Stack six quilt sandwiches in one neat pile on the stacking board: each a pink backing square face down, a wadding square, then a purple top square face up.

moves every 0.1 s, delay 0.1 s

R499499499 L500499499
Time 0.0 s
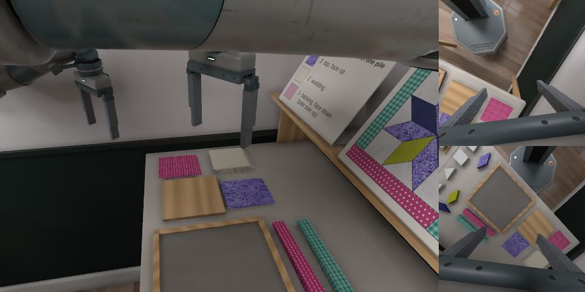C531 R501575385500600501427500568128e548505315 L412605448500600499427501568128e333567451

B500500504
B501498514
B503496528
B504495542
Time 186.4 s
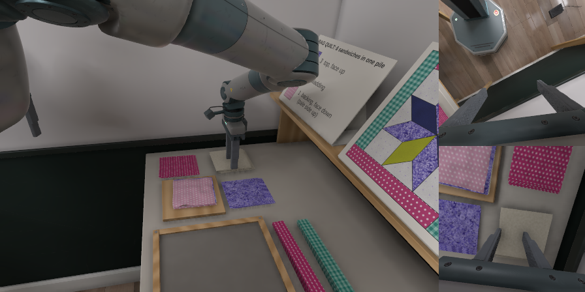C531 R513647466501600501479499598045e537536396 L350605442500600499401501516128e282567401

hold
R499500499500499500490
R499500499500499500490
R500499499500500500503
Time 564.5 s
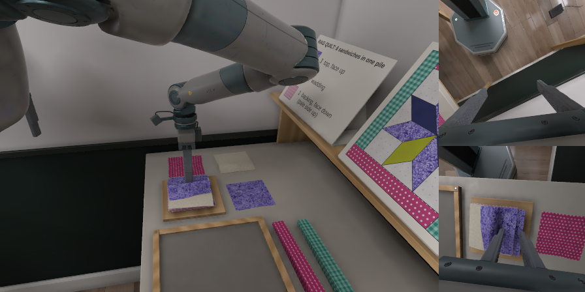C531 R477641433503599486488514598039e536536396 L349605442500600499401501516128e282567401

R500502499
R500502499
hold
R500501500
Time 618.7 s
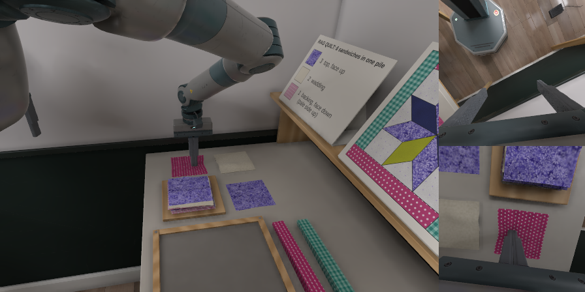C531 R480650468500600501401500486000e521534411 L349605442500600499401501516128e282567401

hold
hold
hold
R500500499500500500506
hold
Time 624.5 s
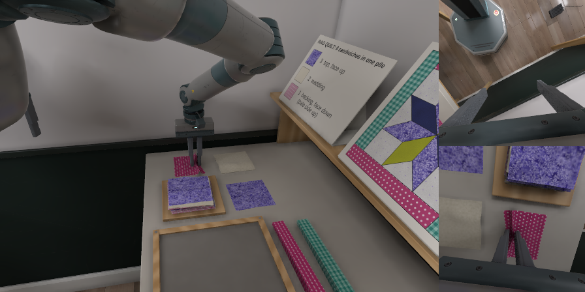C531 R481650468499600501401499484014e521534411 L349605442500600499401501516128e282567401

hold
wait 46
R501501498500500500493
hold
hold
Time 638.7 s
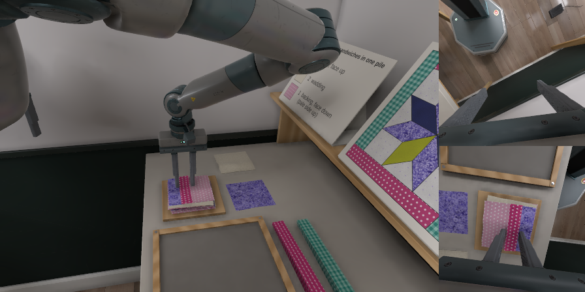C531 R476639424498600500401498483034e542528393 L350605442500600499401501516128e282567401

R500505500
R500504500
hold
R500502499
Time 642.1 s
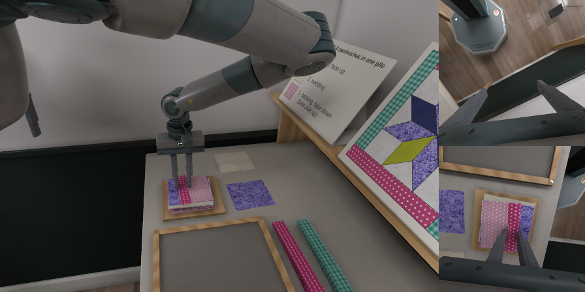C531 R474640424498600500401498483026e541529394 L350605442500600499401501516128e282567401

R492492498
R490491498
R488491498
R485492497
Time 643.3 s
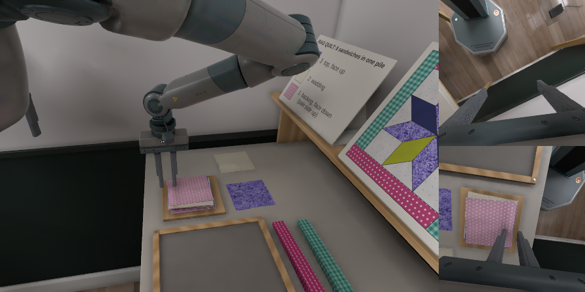C531 R463638422499600500401499483026e535531399 L349605442500600499401501516128e282567401

hold
R504492501500504500512
R508485503500508499518
R512481506500512499500
R514481508500514499500
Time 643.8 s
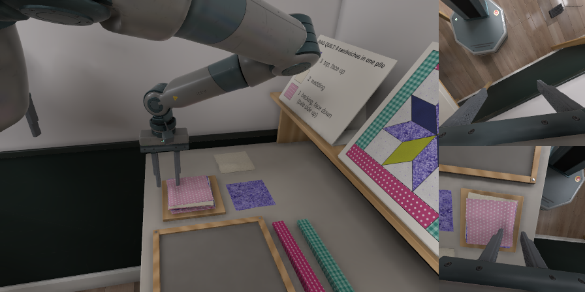C531 R464636423499600500401499488044e537530399 L349605442500600499401501516128e282567401

R517484511501516500500
R518486513501517500500
R519489514500518500500
R520490516500519500500
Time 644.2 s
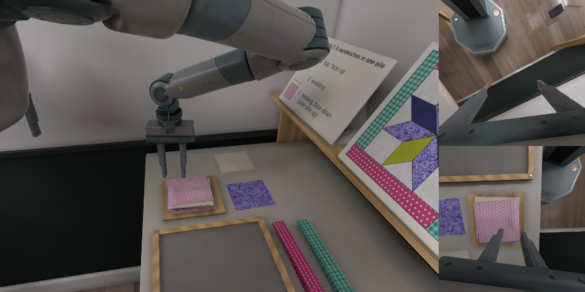C531 R469631427499600501400499505044e541527396 L349605442500600499401501516128e282567401

R522491518500520500500
R523492521500521500500
R525493523500521500500
R526494524500522500500
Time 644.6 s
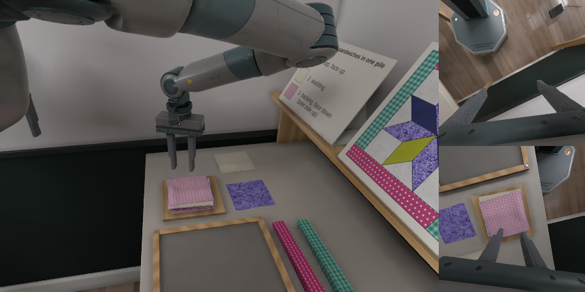C531 R476628433499600501404499526044e543525393 L349605442500600499401501516128e282567401

R527495524500522500500
R528496524500523500500
R528497523500524500500
R529498523501524499500e502496499
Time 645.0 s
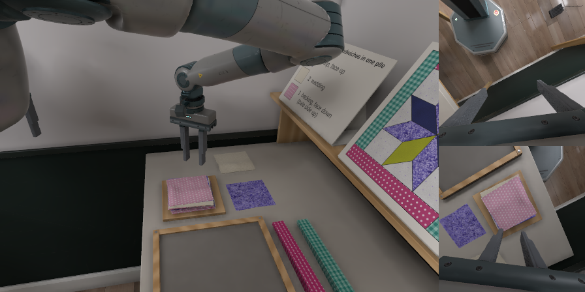C531 R484627441499600500413499549044e545524392 L350605442500600499401501516128e282567401

R530501523501524499500
R532503523501524500500
R533505522500525500500
R533506522500525500500
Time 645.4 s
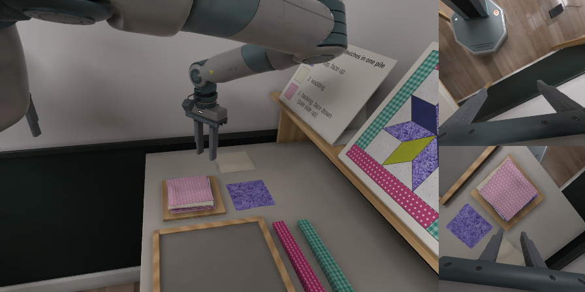C531 R494628448500600501429499570044e546523391 L350605442500600499401501516128e282567401

R533508520500524500500
R532510520501523500500
R530513518501521500500
R527515517501520499500
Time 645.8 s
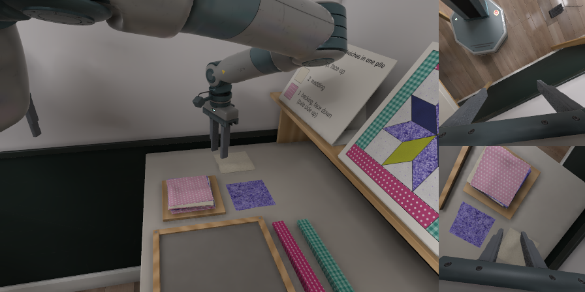C531 R504631455500600500450499586044e545525390 L350605442500600499401501516128e282567401

R525515516500518499500
R523515515500516499500
R522520513500515500500
R520525512501513500500
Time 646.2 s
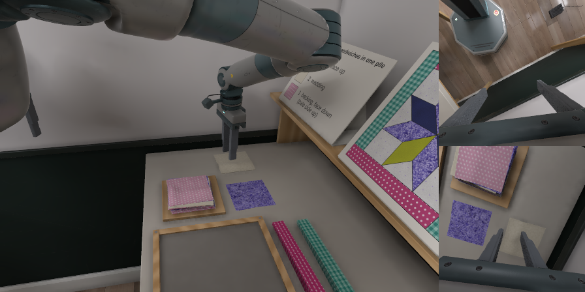C531 R512636460500600500467500595044e543528392 L350605442500600499401501516128e282567401

R515531509501511500500
R511533506
R506526502501504499500
hold
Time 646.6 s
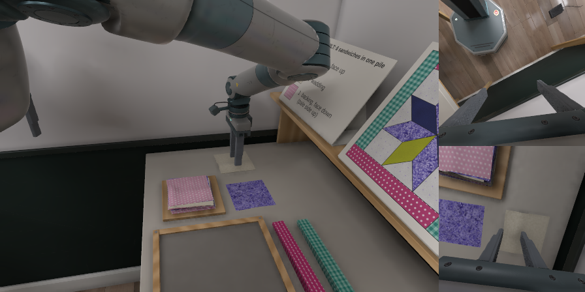C531 R517645464500600500478500598044e539534394 L350605442500600499401501516128e282567401

hold
hold
R500499499500500500500
hold
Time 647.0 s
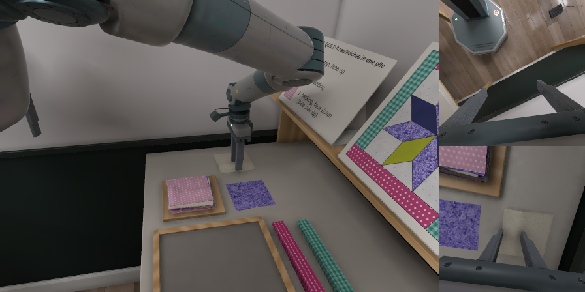C531 R517648464501600501479499598044e538535394 L350604442500600499401501516128e282567401

hold
hold
R499500501
R499501503
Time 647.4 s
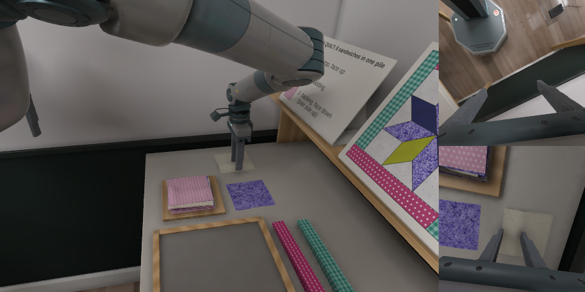C531 R517648464500600501479500598044e538535394 L350605442500600499401501516128e282567401

R499502503
R500503502
hold
R500502499
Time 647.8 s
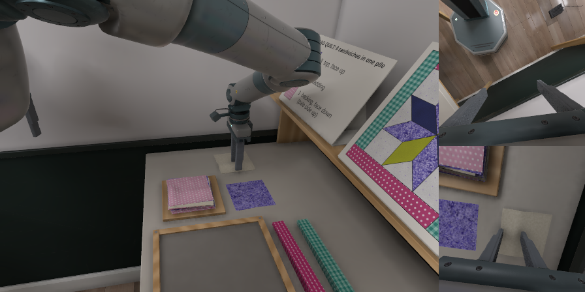C531 R517649465500600500479500598044e537536395 L350605442500600499401501516128e282567401

R500502499
R500502499
R500502499
hold
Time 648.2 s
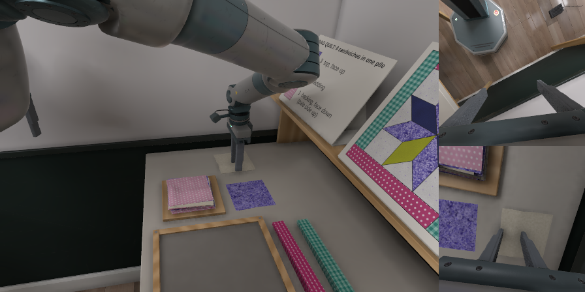C531 R517650465500600501479500598044e537537395 L350604442500600499401501516128e282567401

R500501499
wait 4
R500501499500500500490
R500501499500500500490
hold
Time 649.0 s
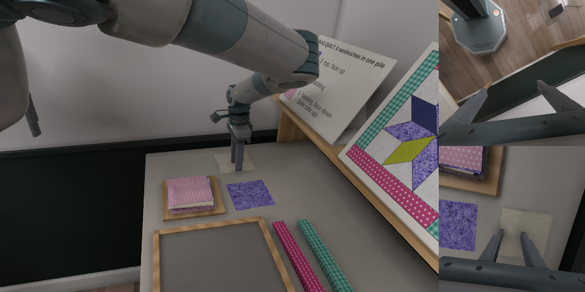C531 R517650465500600501479499598034e537537395 L349605442500600499401501516128e282567401

R500501498500500500504
R500501498500500500497
hold
hold
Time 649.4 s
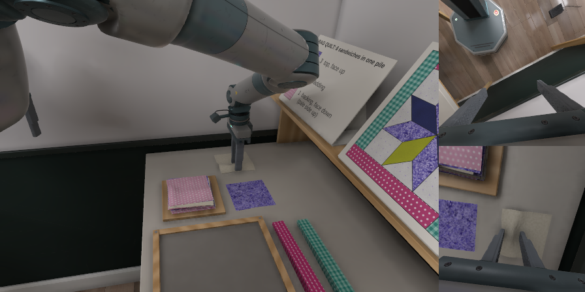C531 R517650465500600501479499598031e537537395 L350605442500600499401501516128e282567401

hold
R500501498500500500492
hold
hold
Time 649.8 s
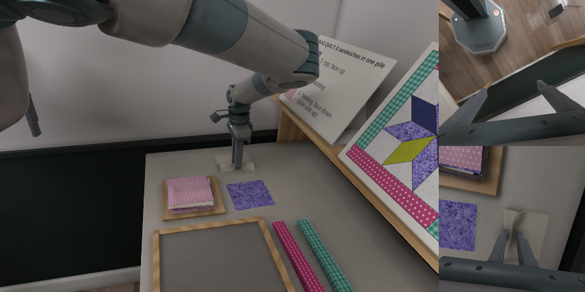C531 R517650465500600501479499598024e537537395 L350605442500600499401501516128e282567401

hold
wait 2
R500501498500500500493
hold
hold
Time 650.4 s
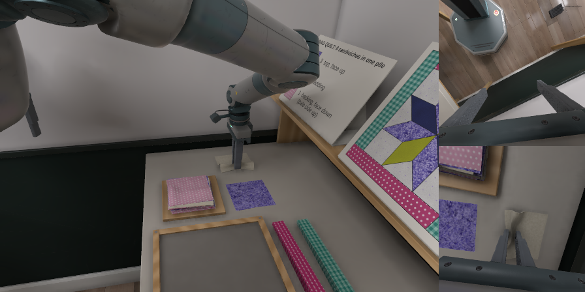C531 R517650465500600501479499598017e537537395 L349605442500600499401501516128e282567401

hold
R500500499500500500493
hold
R499500499
hold
R499499498500500500497
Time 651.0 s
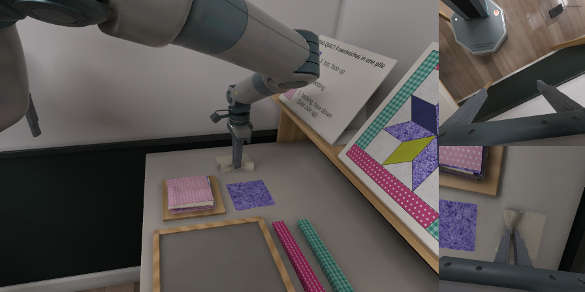C531 R517650465500600501479499598010e537537395 L350605442500600499401501516128e282567401

R499499498500500500497
R500499498500500500503
R500499499
R500499499500500500495
hold
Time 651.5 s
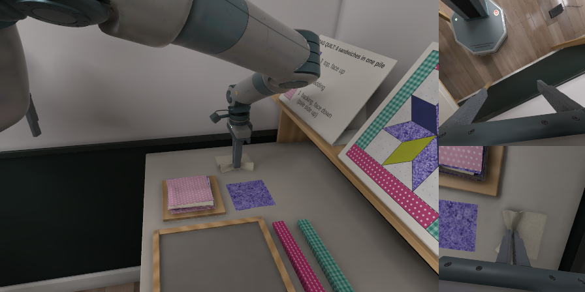C531 R517650465500600501479499598004e537537395 L350605442500600499401501516128e282567401

hold
hold
R500491500500501500500
R499481501500502499500
R499472502
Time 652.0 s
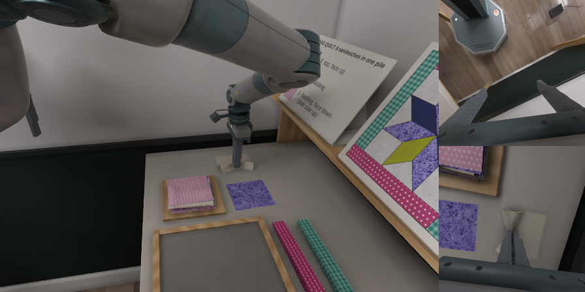C531 R517648465500600501480499598004e538536395 L350605442500600499401501516128e282567401

R497466503
R497461505499501500500
R496457505
R495452507e506474505
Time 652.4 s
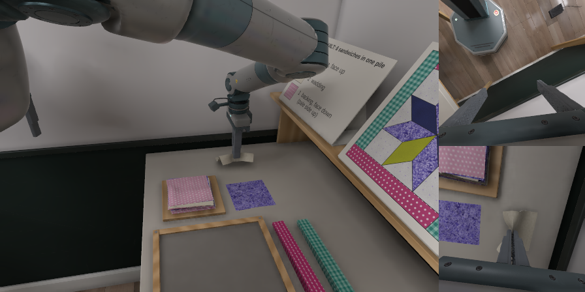C531 R516637467501600501481499598004e541530394 L350604442500600499401501516128e282567401

R494451506
R493453506
R490459503
R484468496
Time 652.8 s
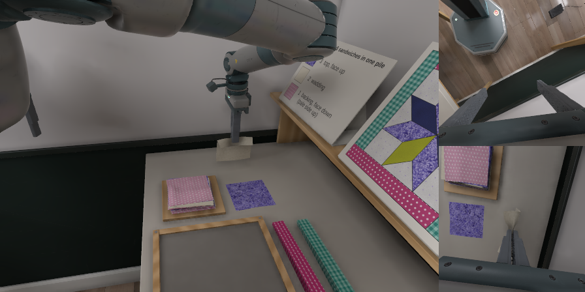C531 R514623469501600501482500598004e543522395 L350605442500600499401501516128e282567401

R477476488
R468482478
R461485469
R456488461
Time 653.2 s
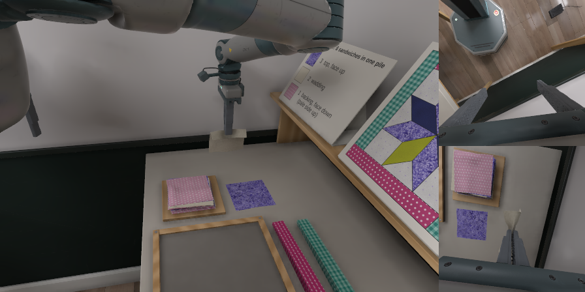C531 R506616464501600501481500598004e545519394 L350605442500600499401501516128e282567401

R454489457
R455492456
R458495457
R460499458
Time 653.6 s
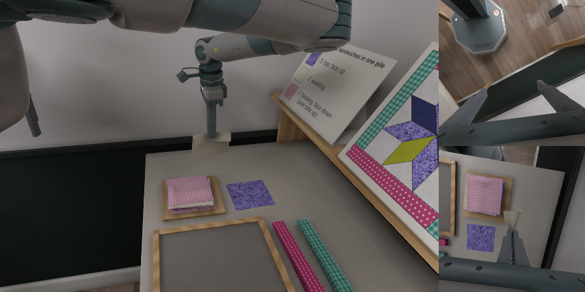C531 R492613451501600501481499598004e547518391 L350604442500600499401501516128e282567401

R461503458e498506501
R463506461
R467508465
R475510473
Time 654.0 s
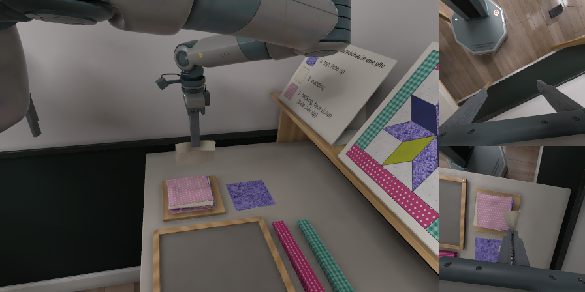C531 R480615438501600500481500598004e546521391 L350605442500600499401501516128e282568401

R484512480
R492517487
R497522491
R500520492
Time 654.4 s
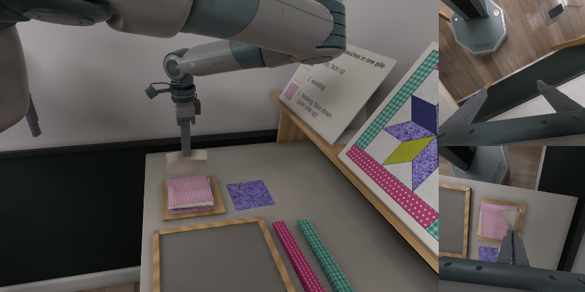C531 R477620433501600500481500598004e545524391 L350605442500600499401501516128e282568401

R502516489
R503513483
R504512478
R505513476499500500500
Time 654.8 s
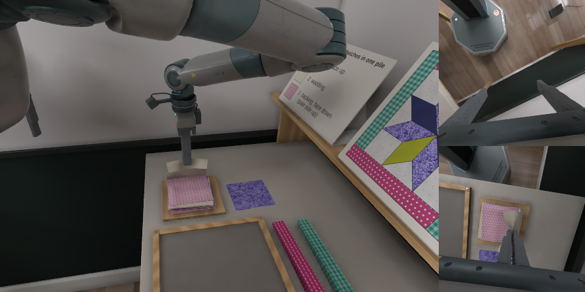C531 R477625429501600500481500598004e546527389 L350605442500600499401501516128e282568401

R505515477497500499500
R505518479495500499500
R504523479494500499500
R503524482494500499500e495509502
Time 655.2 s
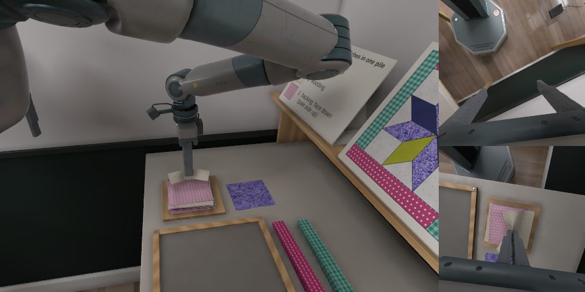C531 R479631422501600496481504598004e546530386 L350605442500600499401501516128e282568401

R502522485495500499500
R501519489498500499500
R500517492500500500500
R500513495504500501500
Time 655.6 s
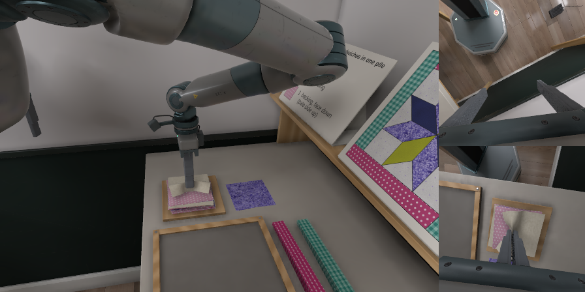C531 R479638419502600493481508598004e545533386 L350605442500600499401501516128e282567401

R499509497506500501500
R500505498506500501500
hold
hold
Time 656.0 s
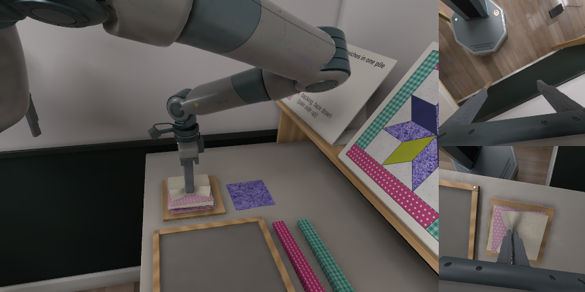C531 R479640418501600498481502598004e546534384 L350605442500600499401501516128e282568401

hold
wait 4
R499499498501501500500
hold
hold
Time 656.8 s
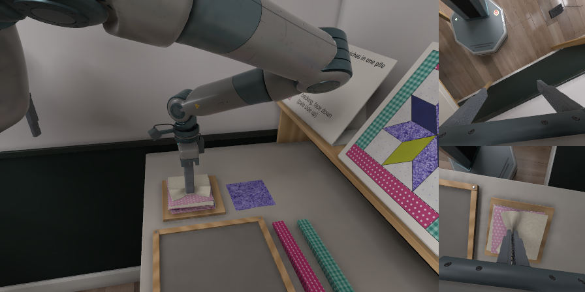C531 R479640418501600499482501598004e547535383 L350605442500600499401501516128e282567401

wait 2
R500500499
R500500498
R500501498
hold
R500501499
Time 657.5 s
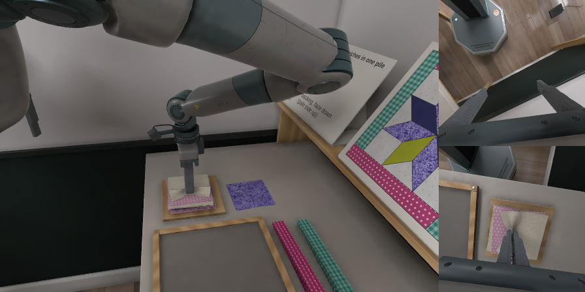C531 R479640418501600500482501598004e547535383 L350605442500600499401501516128e282567401

hold
hold
R500500499
R500501499
hold
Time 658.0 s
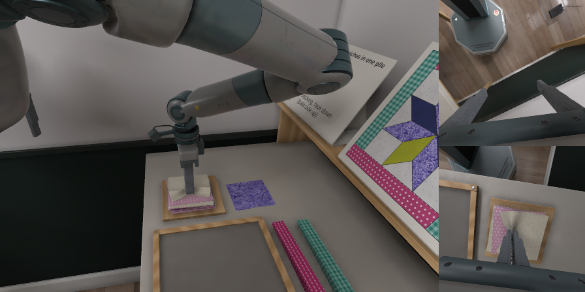C531 R479641418501600500482500598004e547535383 L350605442500600499401501516128e282567401

R500501499
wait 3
R500501499
hold
hold
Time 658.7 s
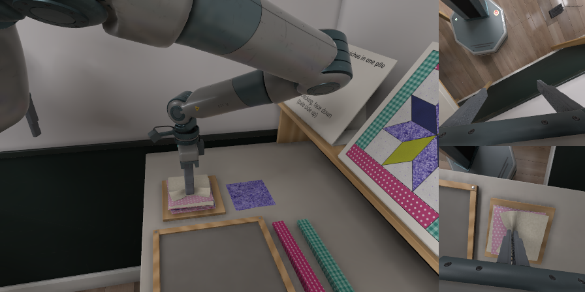C531 R479641418501600500482500598004e546535383 L350605442500600499401501516128e282567401

hold
R500499499
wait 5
R500500498500500500514
R500500498500500500506
R500500497
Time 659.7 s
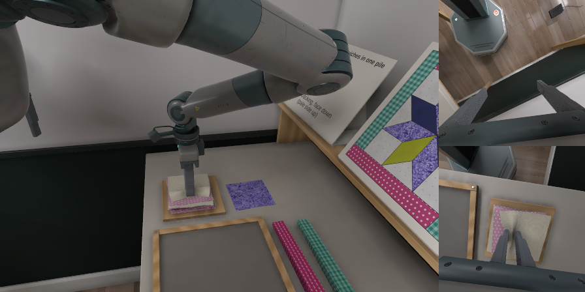C531 R479641418501600500482501598009e547535383 L350605442500600499401501516128e282567401

hold
R500500497
R500500497500500500505
R500500496
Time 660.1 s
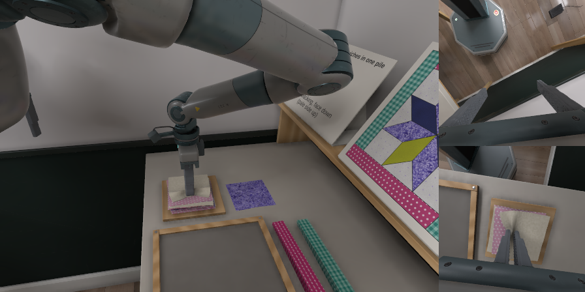C531 R479641417501600500482500598013e547535382 L350605442500600499401501516128e282567401

R501500496500500500504
hold
R500500498500500500503
R500500497
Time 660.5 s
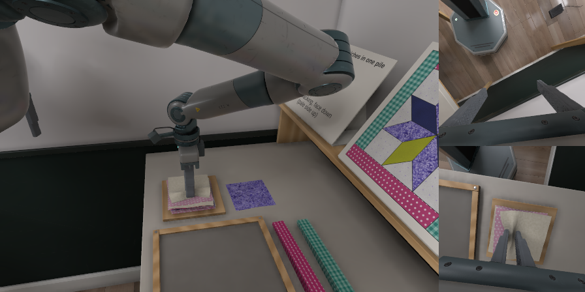C531 R480641416501600500482500598020e547535382 L350605442500600499401501516128e282567401

R500500497500500500503
R500500497
R500500497
hold
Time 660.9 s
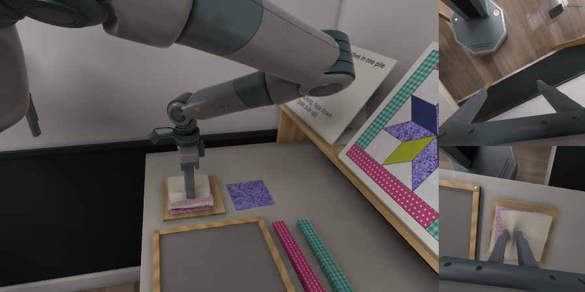C531 R480641416501600500482500598023e547535381 L350605442500600499401501516128e282567401

hold
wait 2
R500499499498500500500
R500499499497500499506
R500498499
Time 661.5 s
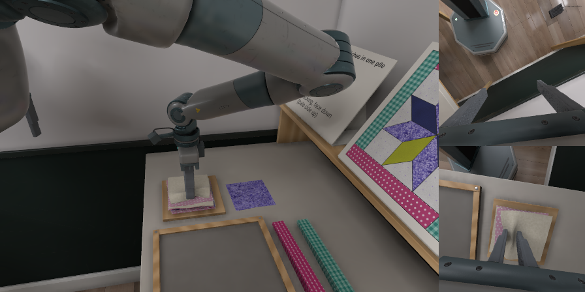C531 R480641416501600499482501598023e547535382 L350605442500600499401501516128e282568401

R500499498498500499505
R500499497
R500500497500500500507
R500499497
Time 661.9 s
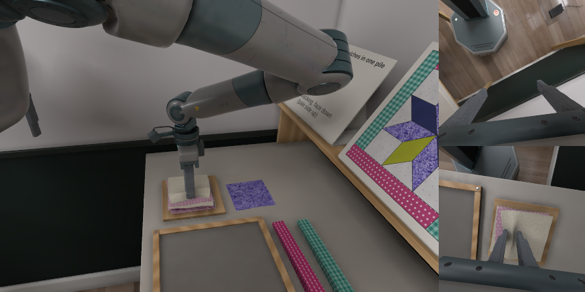C531 R480641415502600497482503598028e547535382 L350605442500600499401501516128e282567401

R500500497500500501503
hold
R500500498500500500500
R501500498
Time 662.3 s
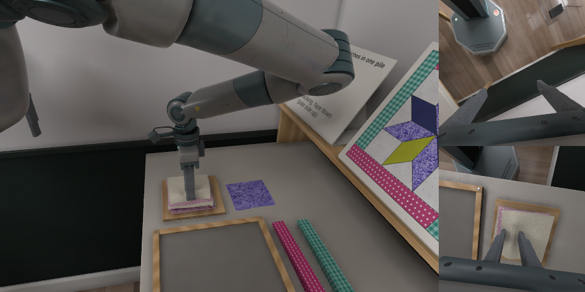C531 R480641415501600497482503598032e547535382 L350605442500600499401501516128e282567401

R501500497501500500505
hold
R500500497
hold
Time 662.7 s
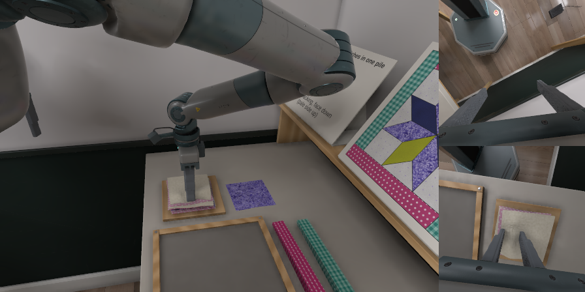C531 R480641414501600498482502598037e548535381 L350605442500600499401501516128e282567401

hold
hold
R500499498500500500505
R500499498500500500504
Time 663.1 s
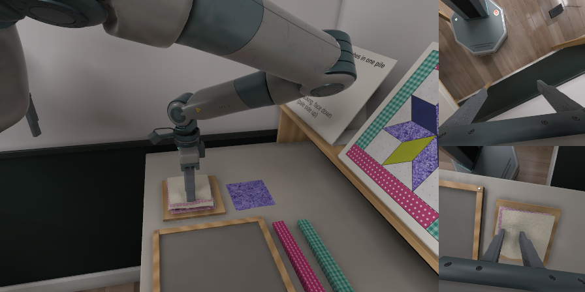C531 R480641414501600498482502598039e548535381 L350605442500600499401501516128e282567401

R500499498500500500497
R500500498500500500490
hold
R500500498500500500509
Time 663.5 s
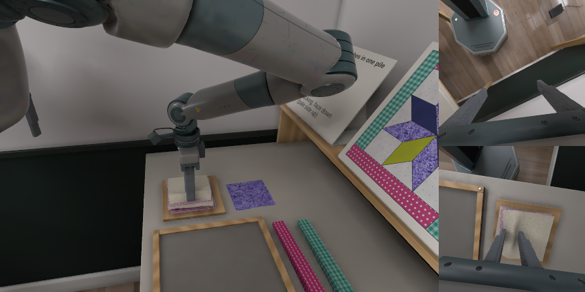C531 R480641414501600498482502598032e548535381 L350605442500600499401501516128e282568401

hold
R500499499
hold
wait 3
R500498499
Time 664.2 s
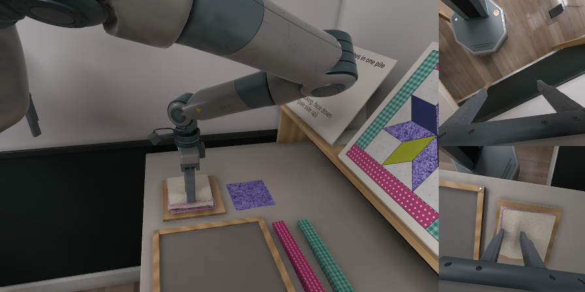C531 R480641413501600498482502598041e548535381 L350605442500600499401501516128e282568401

R500495499
R500492499
R500488500
R503484502501500500500
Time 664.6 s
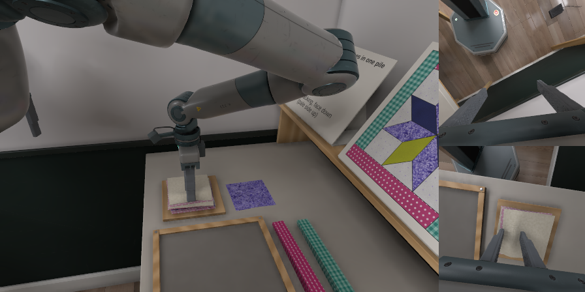C531 R480639413501600498482502598041e548534380 L350605442500600499401501516128e282568401

R507481505503501501503
R511482508
R513484509
R511489507
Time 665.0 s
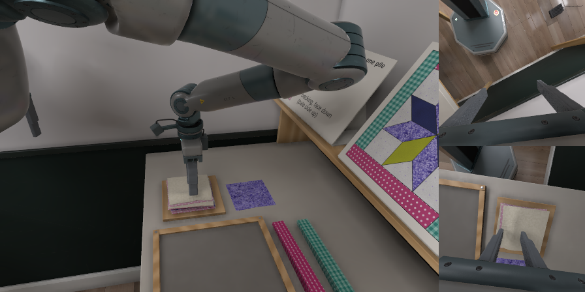C531 R483634416500600500483500599044e551531378 L350604442500600499401501516128e282567401

R506493504
hold
hold
hold
